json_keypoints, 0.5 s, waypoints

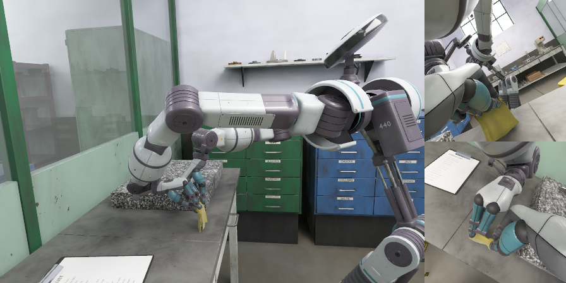R 442 494 937, -41 -15 -90, 60 70 -39, 0, tips 22 46 153, 26 66 156, 9 56 78. L 396 537 940, -53 -45 -72, 49 53 -69, 0, tips 21 -47 154, 25 -66 156, 9 -56 78. Camera -533 1104 1401, 80 -56 -19, -58 -81 -4
{"right": {"points": [491.4, 511.7, 1044.5, 436.1, 486.7, 940.5, 448.0, 500.7, 932.7], "thumb": [21.9, 46.4, 153.4], "index": [25.8, 66.1, 155.5], "middle": [9.0, 56.0, 78.3]}, "left": {"points": [459.6, 591.4, 1026.6, 401.4, 542.8, 933.1, 391.5, 532.1, 946.9], "thumb": [20.7, -46.6, 154.4], "index": [24.8, -66.3, 155.5], "middle": [8.5, -56.2, 78.1]}}

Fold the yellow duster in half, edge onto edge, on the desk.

{"right": {"points": [484.1, 504.6, 1040.0, 427.7, 477.7, 937.1, 439.4, 491.7, 928.9], "thumb": [22.5, 61.0, 148.7], "index": [27.7, 51.0, 149.9], "middle": [9.0, 56.0, 78.2]}, "left": {"points": [450.6, 583.2, 1018.3, 392.4, 534.6, 924.8, 382.5, 523.9, 938.6], "thumb": [22.9, -63.2, 149.3], "index": [27.4, -51.9, 150.7], "middle": [8.6, -56.3, 78.0]}}
